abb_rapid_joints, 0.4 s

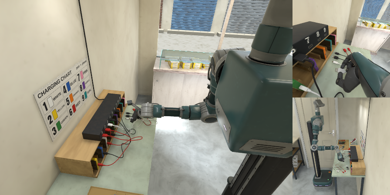R joints -11 24 0 101 -19 -70 114, 450 -398 52, 49 -1 -87, -2 -100 0, 5, tips 18 32 107, 18 60 108, 7 45 64, -10 42 57, -22 41 52. Torso joints 904. Base. Camera 285 386 731, 8 -84 -54, -99 -12 3
MoveAbsJ [-10.6,24.4,0.0,101.1,-18.8,-70.1,113.8], vmax, fine, tool0;
g_MoveTo 4.6;
Set_thumb [18.4,32.5,106.6];
Set_index [18.2,59.5,108.3];
Set_middle [6.7,44.6,64.4];
Set_ring [-10.1,42.3,57.3];
Set_little [-21.8,41.1,52.0];
Set_torso [904.1];
Set_base [0.0,0.0,0.0];

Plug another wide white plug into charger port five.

MoveAbsJ [-4.5,22.0,-3.7,111.7,-20.4,-90.4,108.0], vmax, fine, tool0;
g_MoveTo 0.0;
Set_thumb [18.4,38.5,103.6];
Set_index [19.6,52.0,104.8];
Set_ring [-10.1,43.3,56.4];
Set_little [-21.7,41.1,51.1];
Set_torso [903.3];
